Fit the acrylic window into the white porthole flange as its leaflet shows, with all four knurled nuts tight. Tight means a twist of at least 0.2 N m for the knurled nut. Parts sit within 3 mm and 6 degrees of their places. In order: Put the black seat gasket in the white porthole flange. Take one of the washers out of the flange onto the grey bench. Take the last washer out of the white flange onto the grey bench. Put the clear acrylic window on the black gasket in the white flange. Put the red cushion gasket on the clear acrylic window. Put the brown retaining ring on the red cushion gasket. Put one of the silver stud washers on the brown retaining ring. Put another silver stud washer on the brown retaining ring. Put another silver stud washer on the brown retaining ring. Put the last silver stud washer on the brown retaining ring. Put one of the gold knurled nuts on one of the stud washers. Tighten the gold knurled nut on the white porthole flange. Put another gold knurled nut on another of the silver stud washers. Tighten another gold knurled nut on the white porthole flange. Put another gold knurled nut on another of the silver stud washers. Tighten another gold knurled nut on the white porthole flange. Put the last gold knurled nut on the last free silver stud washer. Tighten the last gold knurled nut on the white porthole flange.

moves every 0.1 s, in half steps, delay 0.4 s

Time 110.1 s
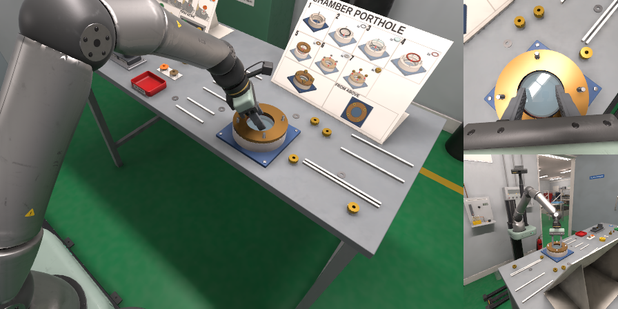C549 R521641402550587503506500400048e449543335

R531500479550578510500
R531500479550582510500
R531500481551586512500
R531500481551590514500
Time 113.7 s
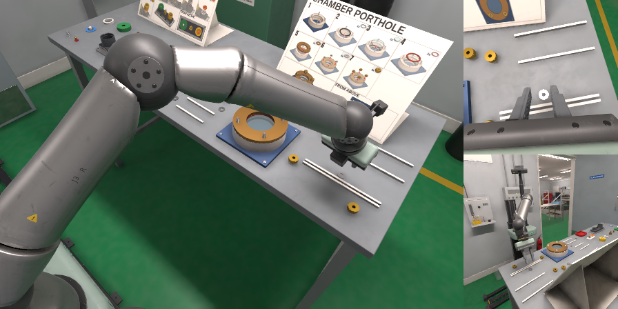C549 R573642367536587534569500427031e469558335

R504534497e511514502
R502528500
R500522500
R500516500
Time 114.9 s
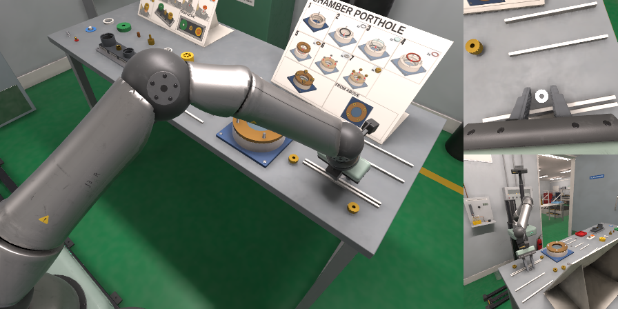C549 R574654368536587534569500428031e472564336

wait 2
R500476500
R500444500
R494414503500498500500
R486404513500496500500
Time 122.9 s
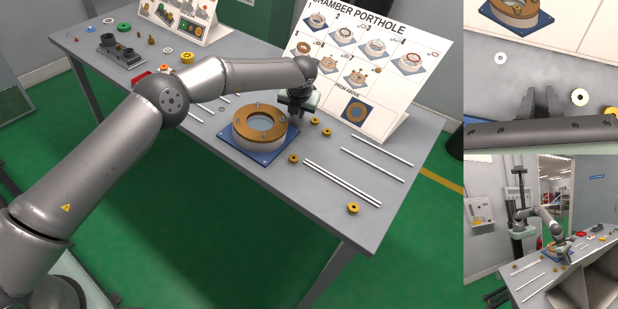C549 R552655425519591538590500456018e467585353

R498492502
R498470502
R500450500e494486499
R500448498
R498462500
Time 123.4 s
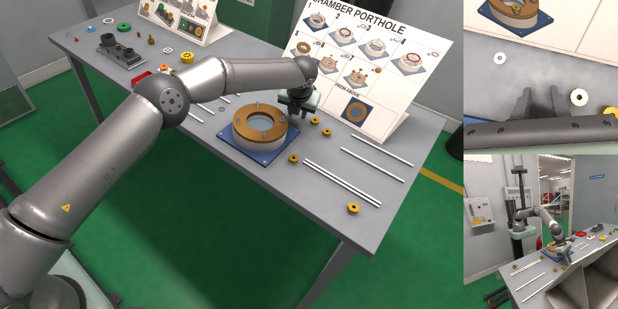C549 R552655425519591538590500456031e467585353

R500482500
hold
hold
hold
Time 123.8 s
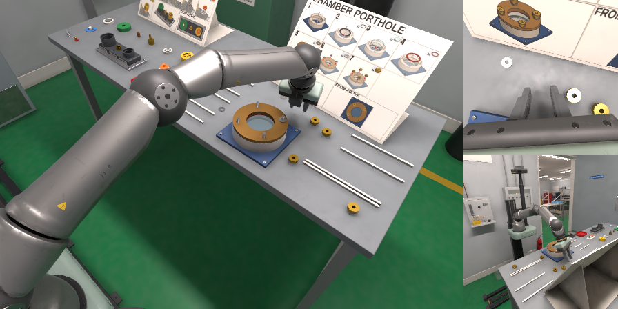C549 R552645425519590538590500456031e466581352

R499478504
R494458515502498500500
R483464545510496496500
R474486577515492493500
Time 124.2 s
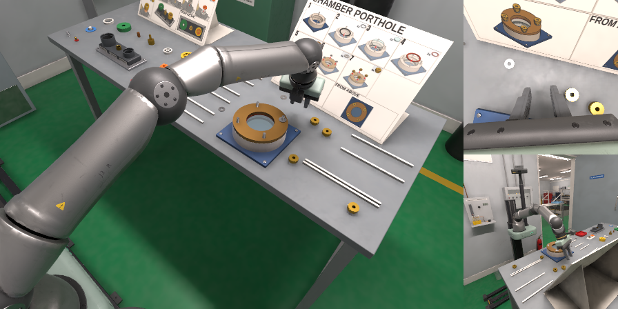C549 R552644425519591538590500456031e467581352

R469498592519490493500
R472504586519490493500
R480514560513494494500
R491528530506498497500
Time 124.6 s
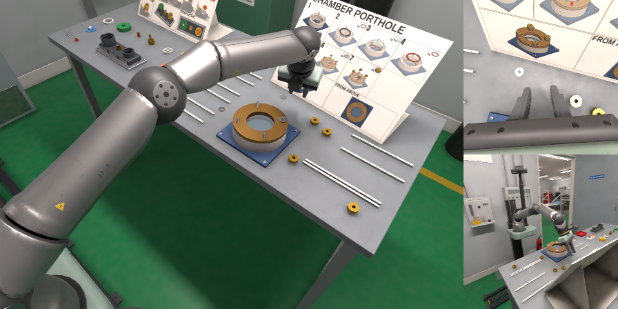C549 R549637435520587544591500459031e466582353

R498520511
hold
hold
R500520500
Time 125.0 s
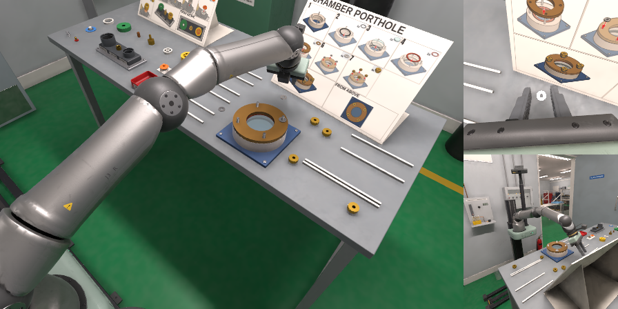C549 R544640448521582553593500464031e466589355

R500540500
R500544500
R500536500
R502528500
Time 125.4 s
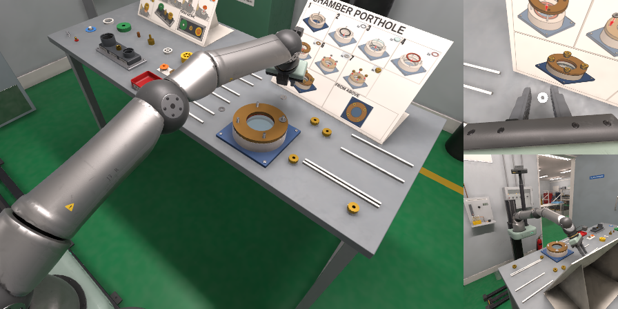C549 R544643448521582553593500464031e466590355

R502522500
R500516500
R500514500
R500510500
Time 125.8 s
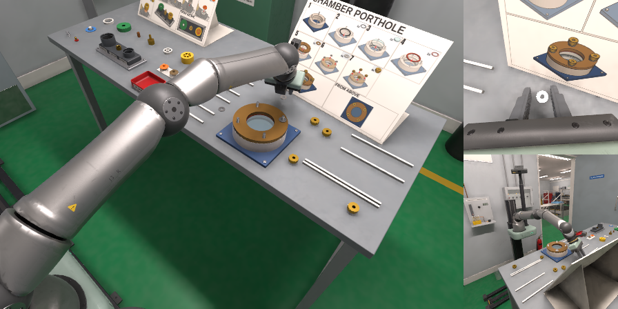C549 R545651449521582553593500464031e466593356

R500506500
hold
R500502500500500500487
hold
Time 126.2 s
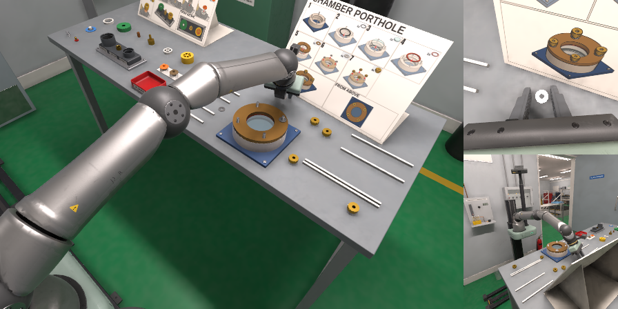C549 R545654448521582553593500463031e467594356

hold
hold
hold
hold
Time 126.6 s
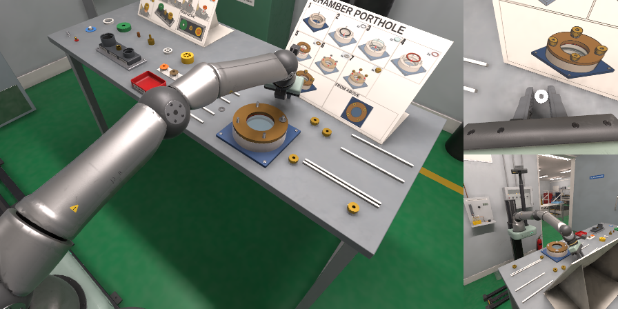C549 R545654449521582554593500464020e467594356

R500480500
R500452500
R498424498
R495410493
R482414475
R464428457e436390495
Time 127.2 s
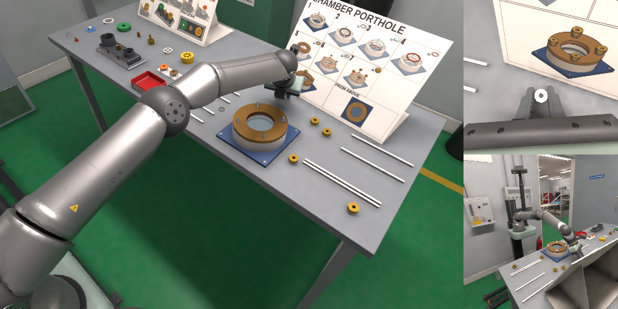C549 R545651448521582553593500463020e466592356

R450454442e421384487
R443480428500502500500
R440494423
R438500423
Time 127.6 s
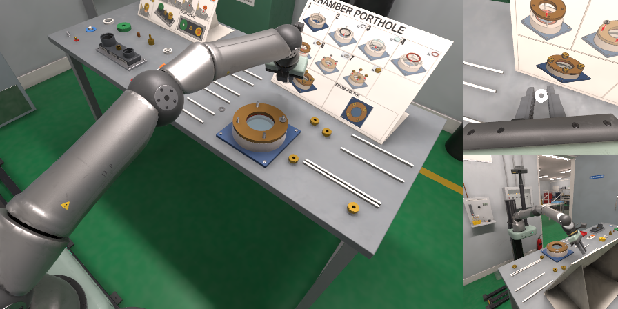C549 R542633445521582554593500463020e459575354

R441504425
R443504428498502500500
R459512448
R477522473
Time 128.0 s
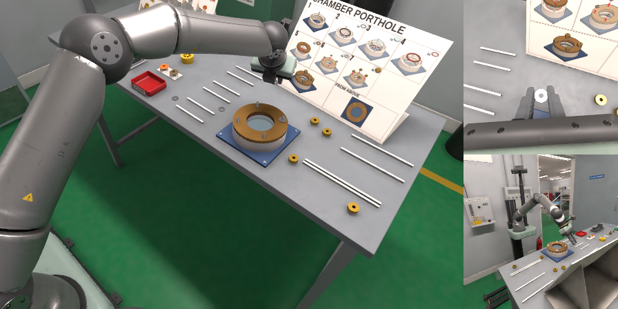C549 R529629429522581554593500463020e444552347

R492518491
R499506496
hold
hold
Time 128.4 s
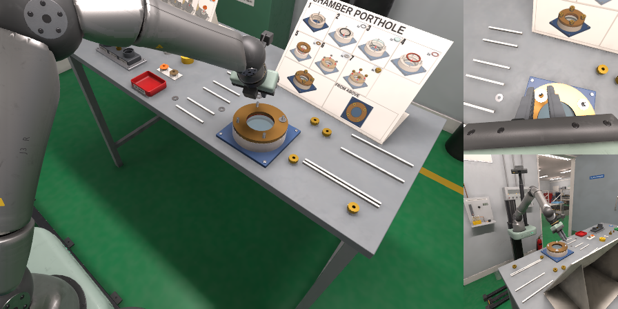C549 R518630416522581554592500462020e438542340

hold
hold
R504506512
R508512521
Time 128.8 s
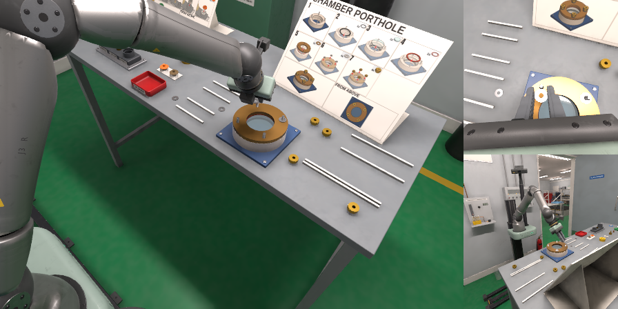C549 R518632416522582553592500462020e438542340

R510516521
R507512515
R503510508
R501510504
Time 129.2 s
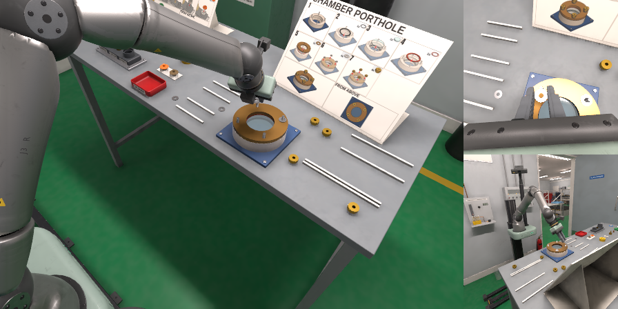C549 R519633418522582553592500462020e439544341

R500508500
R500508500
R500512500
R500514500
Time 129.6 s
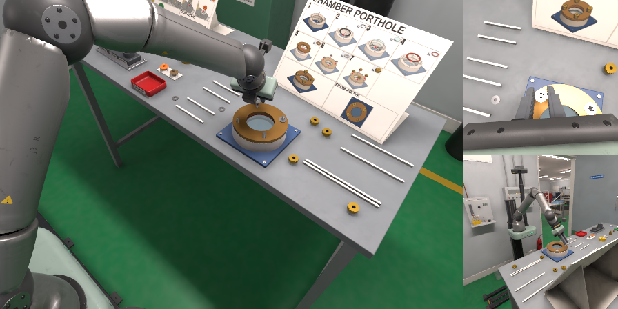C549 R520636420522582553592500462020e440546343

R500514500
R500512500
R500508500
R500506500
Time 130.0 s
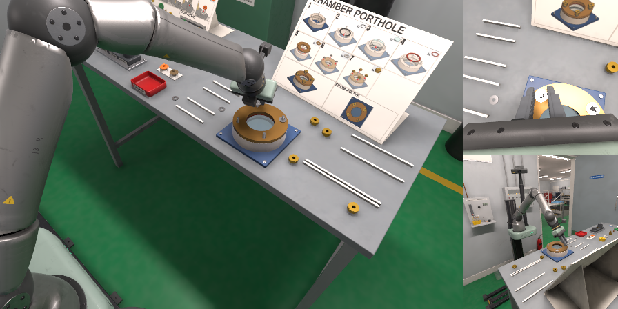C549 R520638420522582553592500462020e441547344

hold
hold
R500502500500500500509
hold
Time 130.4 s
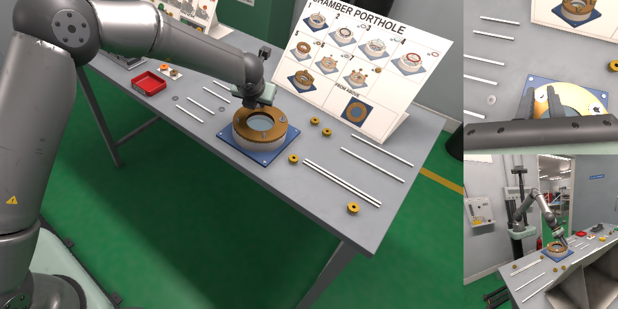C549 R520640420522582553592500462020e442548344

hold
hold
R498488500
R498466500
R479456510494496501500
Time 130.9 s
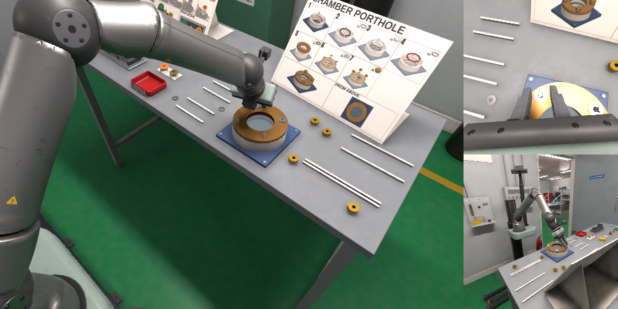C549 R520640420522582553592500462029e442548344

R445470523485490505505
R419486538477484506500
R409498540475482506497e449522535
R417512536477484506500
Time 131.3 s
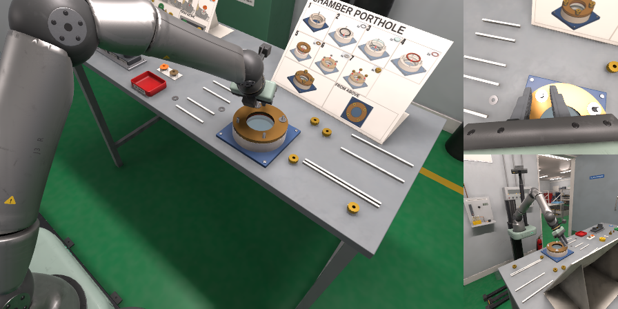C549 R519636420522582553593500462029e439546343

R428526532481484505500
R449536523487488504500
R473542511494494503500
R490532504498498502500
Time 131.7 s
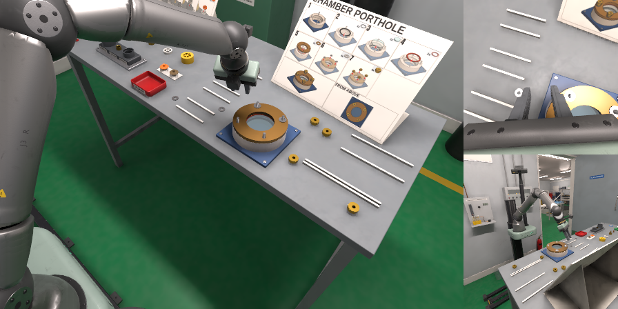C549 R502633428512591541596499473031e429550350

R500516500
hold
hold
hold
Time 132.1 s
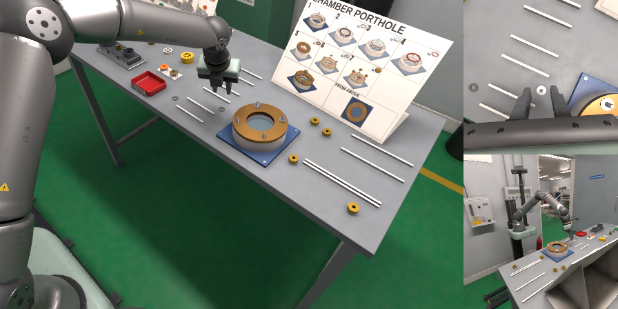C549 R493641432507594534598500480031e428554354

R500520500
R500540500
R500544500
R500536500
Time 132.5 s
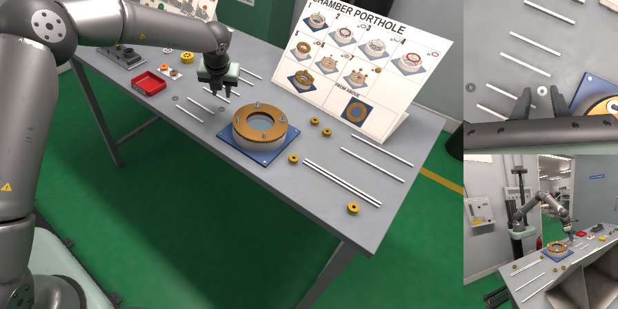C549 R493642432507594534598500480031e428554354

R500528500
R502522500
R500516498
R500512500
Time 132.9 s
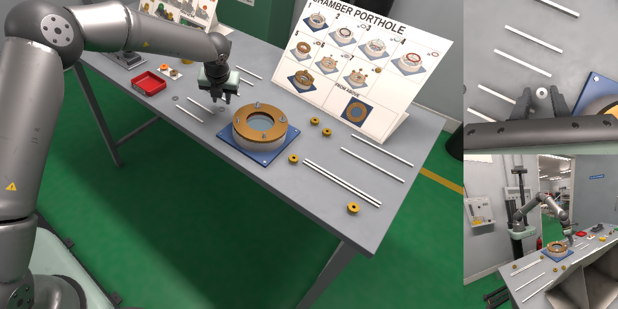C549 R493650432507594534598500481031e429557356

R500510500
R500508500
hold
hold
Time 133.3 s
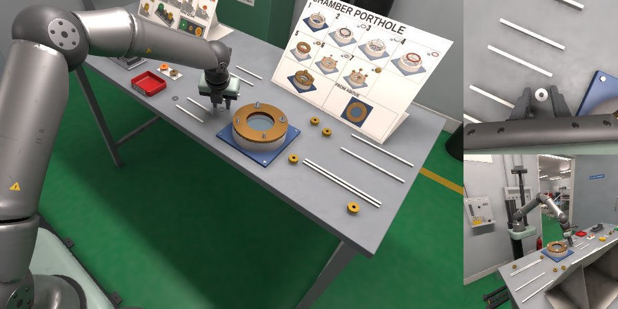C549 R493654432507594534598500480031e430559357

R500502500500500500487
hold
hold
hold
hold
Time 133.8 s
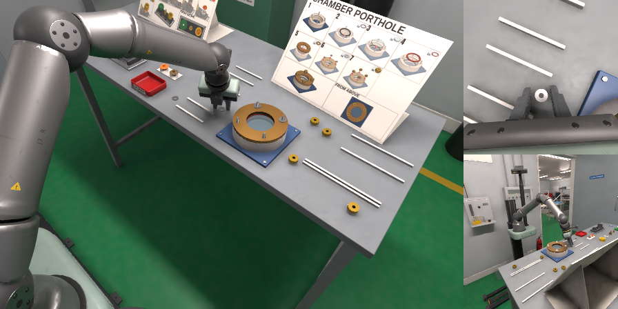C549 R493655432507594534598500480031e430559357

hold
R500478500
R500450500
R502422498
R504410489500502500500
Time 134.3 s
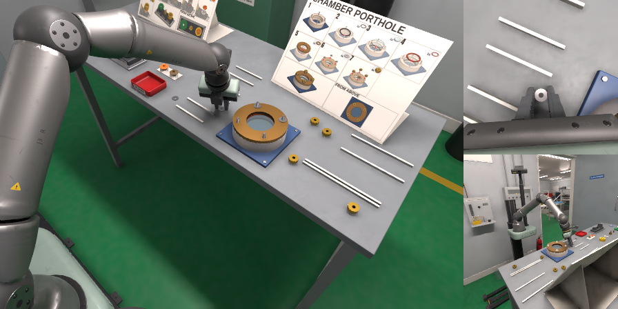C549 R493655432507594534598500480020e430559357

R512416465500506500500
R521432442498510500500
R527460422498512500500
R531482410500514500500
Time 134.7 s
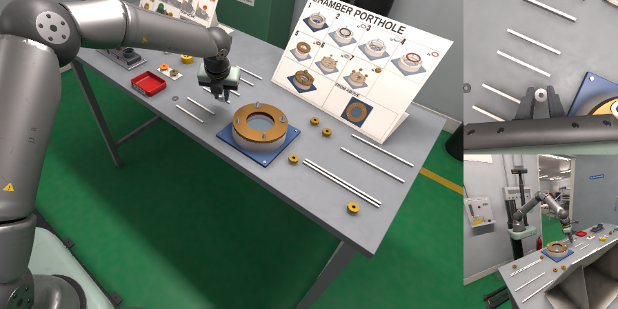C549 R493640431507594534598500480020e428553353

R535496405500516500500e496464462
R534502411500516500500
R522512437500510500500
R514520463498506500500
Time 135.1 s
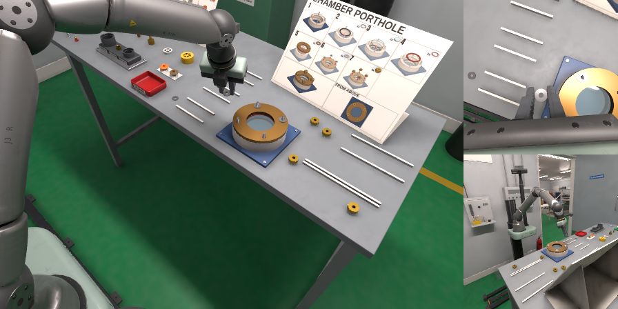C549 R498630415510594533596500471020e426542343

R506516485
hold
hold
hold
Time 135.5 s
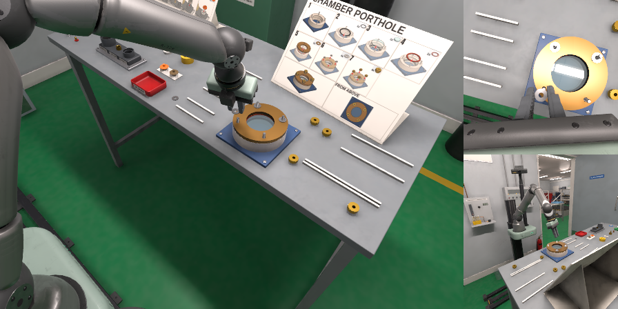C549 R504632400513594532593500463020e427538338

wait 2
R503508508
R505516515
R505516515
R504512510
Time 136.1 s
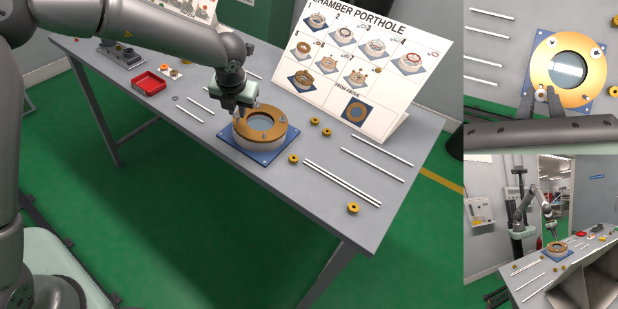C549 R504633400513594531593500463020e427538339

R503512504
R502510502
R500508500
R500508500
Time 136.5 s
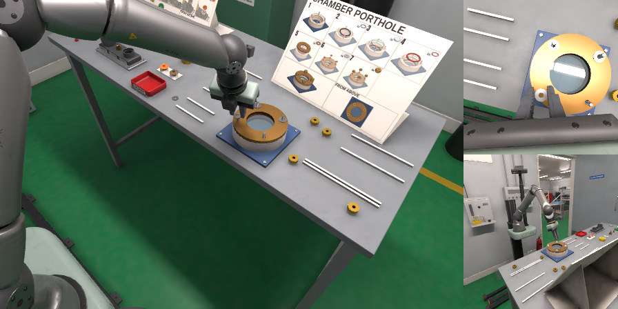C549 R505635403513594531593500463020e428541341

R500510500
R500512500
R500512500
R500512500
